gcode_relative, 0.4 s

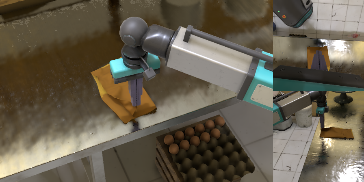R 45 682 882, 0 0 -100, -64 77 0, 1. Camera -727 350 1912, 60 25 -76, 38 -93 -1

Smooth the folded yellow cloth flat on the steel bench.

G91 G1 X9.4 Y-4.4 Z-1.5 A0.0 B0.0 C0.0 S1.0
